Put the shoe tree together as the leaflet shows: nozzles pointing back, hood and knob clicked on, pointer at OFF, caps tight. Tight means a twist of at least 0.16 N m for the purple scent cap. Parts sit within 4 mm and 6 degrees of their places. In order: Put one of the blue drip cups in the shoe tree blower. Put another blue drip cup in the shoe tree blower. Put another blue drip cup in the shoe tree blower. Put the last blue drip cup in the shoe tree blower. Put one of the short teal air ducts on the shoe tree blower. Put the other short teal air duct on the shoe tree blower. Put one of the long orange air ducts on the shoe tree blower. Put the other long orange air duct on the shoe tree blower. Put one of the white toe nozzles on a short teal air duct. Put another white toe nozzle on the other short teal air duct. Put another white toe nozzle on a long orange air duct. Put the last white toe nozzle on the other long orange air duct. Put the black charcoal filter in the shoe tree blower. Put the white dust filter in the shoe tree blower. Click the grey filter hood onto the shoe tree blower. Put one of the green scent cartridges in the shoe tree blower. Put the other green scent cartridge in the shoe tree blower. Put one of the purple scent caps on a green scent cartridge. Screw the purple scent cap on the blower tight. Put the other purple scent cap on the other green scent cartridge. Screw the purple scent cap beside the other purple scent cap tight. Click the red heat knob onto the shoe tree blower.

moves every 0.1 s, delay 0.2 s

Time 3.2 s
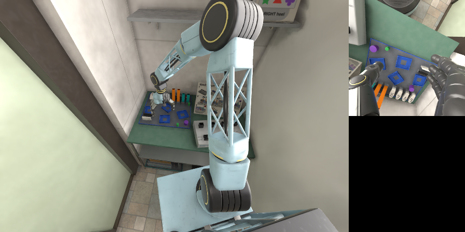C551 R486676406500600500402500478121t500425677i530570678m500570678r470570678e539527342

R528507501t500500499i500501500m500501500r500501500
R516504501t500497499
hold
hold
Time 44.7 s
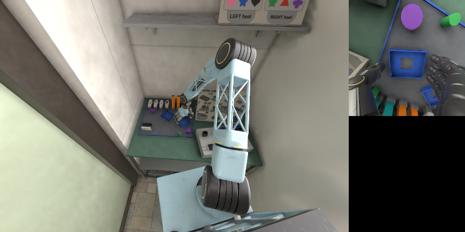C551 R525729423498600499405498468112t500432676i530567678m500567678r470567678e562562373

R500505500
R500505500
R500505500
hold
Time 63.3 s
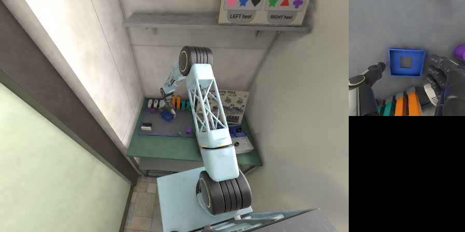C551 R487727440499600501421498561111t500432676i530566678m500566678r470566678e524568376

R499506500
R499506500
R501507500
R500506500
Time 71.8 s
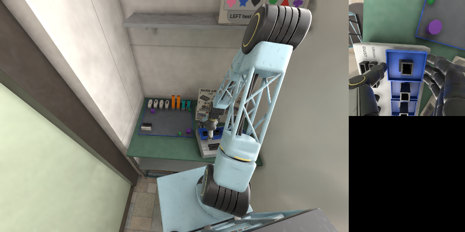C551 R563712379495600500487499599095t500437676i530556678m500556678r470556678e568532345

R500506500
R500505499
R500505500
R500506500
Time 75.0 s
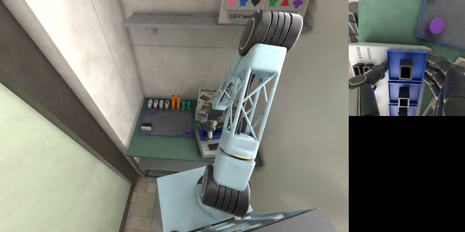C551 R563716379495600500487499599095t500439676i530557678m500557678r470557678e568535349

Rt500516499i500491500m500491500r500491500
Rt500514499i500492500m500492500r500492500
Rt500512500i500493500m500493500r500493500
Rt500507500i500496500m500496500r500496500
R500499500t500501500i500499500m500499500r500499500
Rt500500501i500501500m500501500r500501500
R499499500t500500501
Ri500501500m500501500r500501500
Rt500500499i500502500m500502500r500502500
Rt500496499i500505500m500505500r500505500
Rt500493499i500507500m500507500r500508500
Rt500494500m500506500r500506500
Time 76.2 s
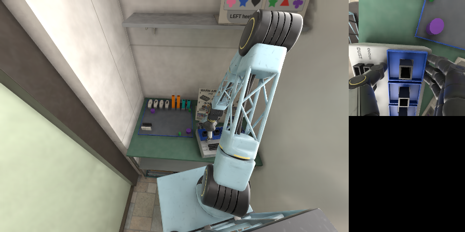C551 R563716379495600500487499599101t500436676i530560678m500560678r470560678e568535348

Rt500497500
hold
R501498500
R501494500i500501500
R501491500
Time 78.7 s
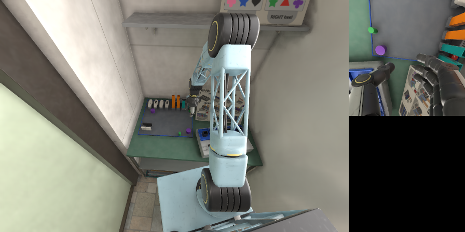C551 R535698431498600502499498600048t500460676i530531678m500531678r470531678e543540357

R505491562502504499500t500509497i500493498m500493498r500493498
R506498555502503499500t500503500i500499500m500499500r500499500
R505505545t500503500i500499500m500499500r500499500
R503514527501501500500t500508499i500497500m500497500r500497500
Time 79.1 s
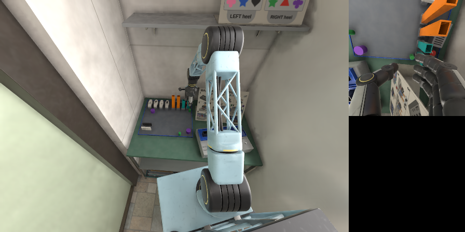C551 R536694456500600503505497600033t500469675i530526677m500525677r470525677e541551367

R501517512t500501501i500502501m500502501r500502501
R500513502
Rt500497501
Ri500501500m500501500
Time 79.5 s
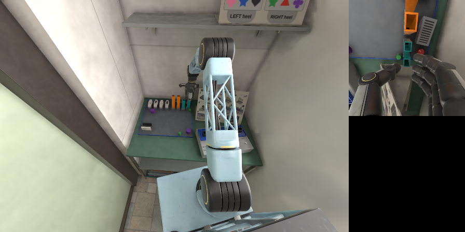C551 R537700465500600503506497600029t500473675i530526678m500525678r470525678e542559372

hold
hold
R500505500
R500511500
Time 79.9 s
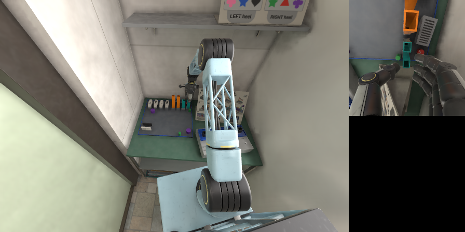C551 R537700466500600504506496600033t500470676i530527678m500527678r470527678e542559372

R500517500
R501521499
R501529499501499499500
R500536500
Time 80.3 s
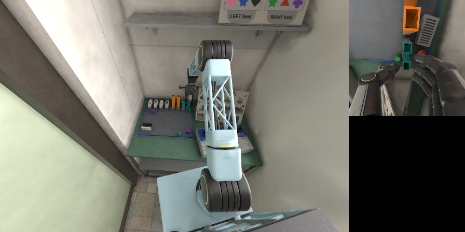C551 R537705466500600504506496600033t500470676i530527678m500527678r470527678e542562375

R499533501
R499523501
R500511500
hold
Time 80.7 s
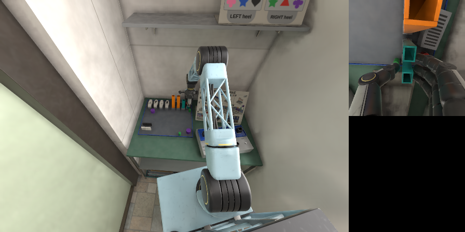C551 R538718466501600504505496600033t500470676i530527678m500527678r470527678e541570379

hold
hold
hold
hold
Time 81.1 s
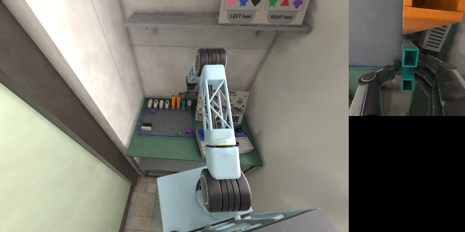C551 R537720466501600505505495600033t500470676i530527678m500527678r470527678e541570379

Rt500509500m500493501
hold
Rm500492500
Rm500494499
Rt500502500m500494499
Rt500504500m500491498
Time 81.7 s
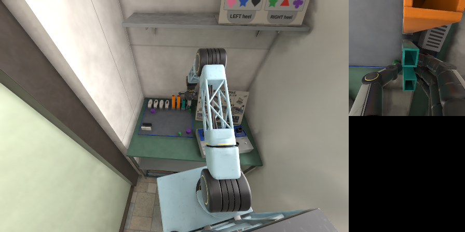C551 R537720466501600505505495600020t500478676i530527678m500521679r470527678e541570379

Rt500505500m500488497
Rt500507499m500487495
Rt500508498
Rt500510496
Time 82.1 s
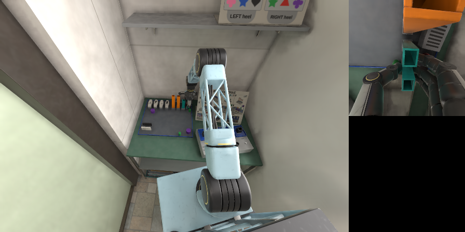C551 R537720466501600505505495600017t500477677i530527678m500518679r470527678e541570379

hold
hold
R500489500
R501477499
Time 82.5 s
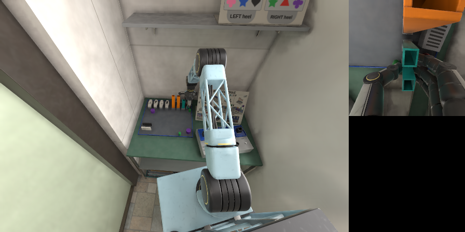C551 R537720466501600505505495600017t500479676i530527678m500519679r470527678e541570379

R500460499
R500449498
R499438498
R500433498
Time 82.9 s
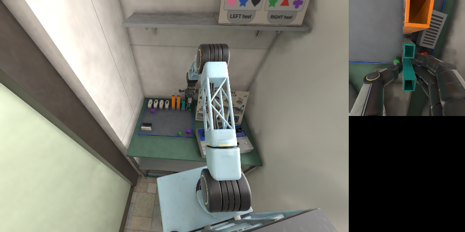C551 R537706465501600505505495600017t500479676i530527678m500519679r470527678e541561374

R501431499
R504433497499499500500
R512441484499498500500
R522454469499498500500
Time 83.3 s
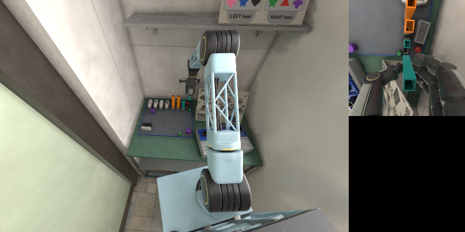C551 R538679464501600505505495600017t500479676i530527678m500519679r470527678e541547363

R532476454499498500500
R537497446499497500500e523470466
R540512443499497500500
R543517445499497500500
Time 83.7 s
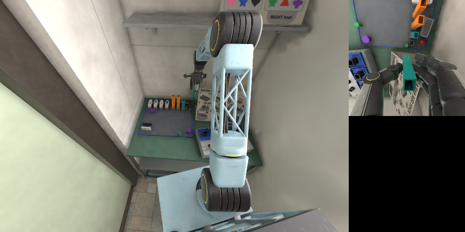C551 R549668448500600505501495600017t500479676i530527678m500519679r470527678e548533349

R543517446499497500500
R544515448499497500500
R547514451499498500500
R550513455499498500500
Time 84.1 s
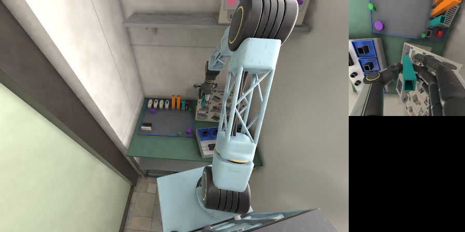C551 R566674426500600505497495600017t500479676i530527678m500519679r470527678e557526339

R552512460499498500500
R554509464499497500500
R557508465500497500500
R558508466500497500500
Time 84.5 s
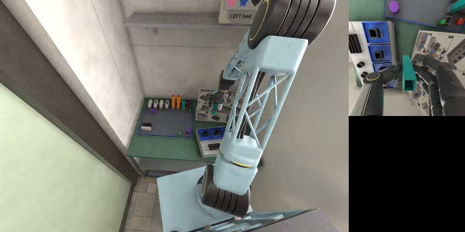C551 R587679410500600505493495600017t500479676i530527678m500519679r470527678e567523332

R559507468499498499500
R559505471499498499500
R561505474499498499500
R562506474500497500500
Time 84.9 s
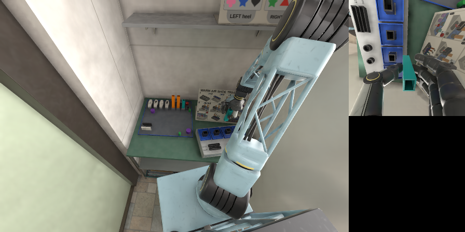C551 R610682396500600504490496599017t500479676i530527678m500519679r470527678e579523327

R554512477
R542519482
R524523491
R509522498
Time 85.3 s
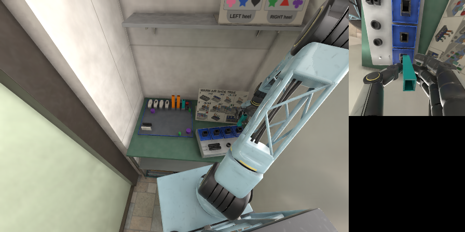C551 R632687387499600504487495599017t500479676i530527678m500519679r470527678e592527325

R500514501
hold
hold
hold
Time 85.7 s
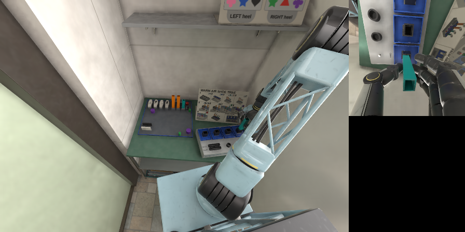C551 R634693387499600504487496599017t500479676i530527678m500519679r470527678e596530327

hold
R501501501502500500500
R502502502503500501500
hold
hold
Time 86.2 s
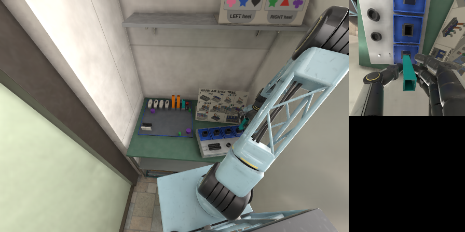C551 R635693387500600506487494599017t500479676i530527678m500519679r470527678e597530326

R499500501501500500500
hold
hold
hold
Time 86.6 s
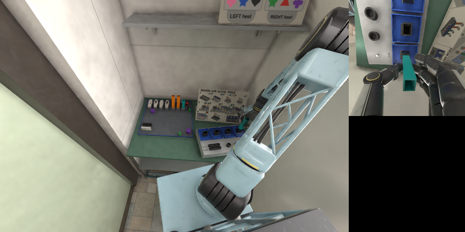C551 R635693387499600507487493599017t500479676i530527678m500519679r470527678e597531326

R500499500
hold
hold
R499501500
hold
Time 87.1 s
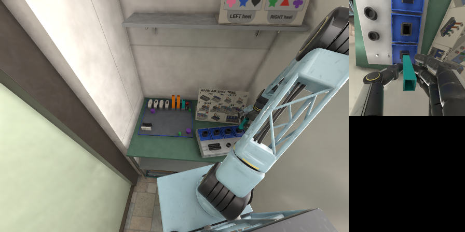C551 R635693388499600508487492599017t500479676i530527678m500519679r470527678e597530326

R498503500
R499504501
R499506500
R500505500
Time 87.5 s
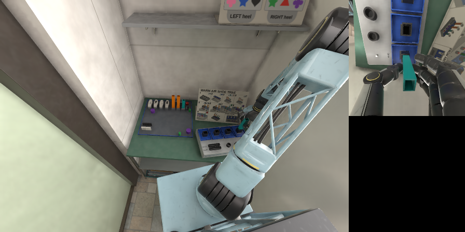C551 R634694388499600508487492599017t500479676i530527678m500519679r470527678e598531327

R500499500
hold
hold
hold
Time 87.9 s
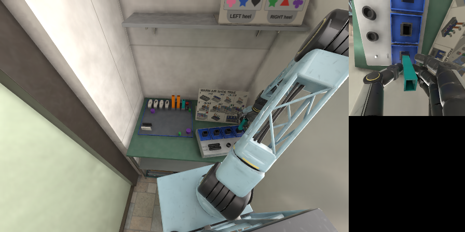C551 R634695388499600508487492599017t500479676i530527678m500519679r470527678e598531327

hold
hold
hold
R499498500
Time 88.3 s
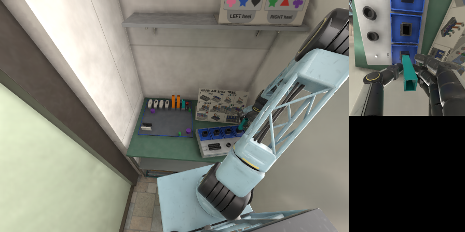C551 R634695388499600508487492599017t500479676i530527678m500519679r470527678e598531327

R499496500
hold
hold
R501502500
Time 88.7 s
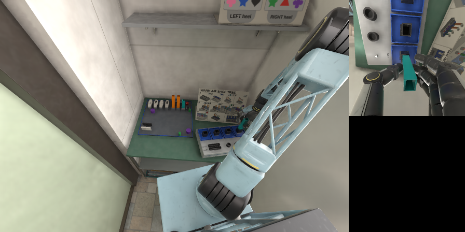C551 R634693388499600508487492599017t500479676i530527678m500519679r470527678e597531326

R501504500
R500506499
R500506500
R500506500
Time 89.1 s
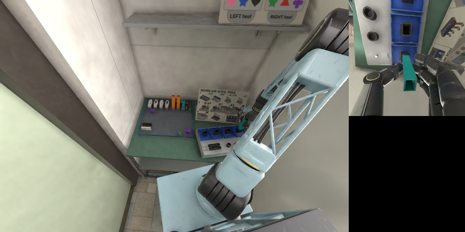C551 R635695388499600508487492599017t500479676i530527678m500519679r470527678e598531327

R500505500
R500506500
R500506500
R500506500
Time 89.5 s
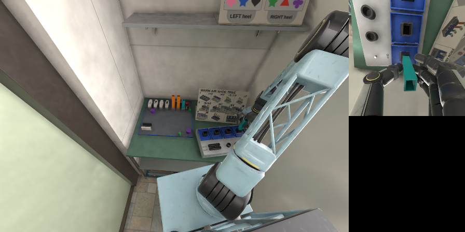C551 R634697388499600508487492599017t500479676i530527678m500519679r470527678e599532328

R500505500
R500505500
R500506500
R500506500
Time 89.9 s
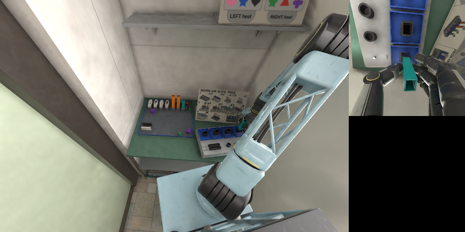C551 R635699388499600508487492599017t500479676i530527678m500519679r470527678e600534329

R500506500
R500506500
R500506500
R500506500
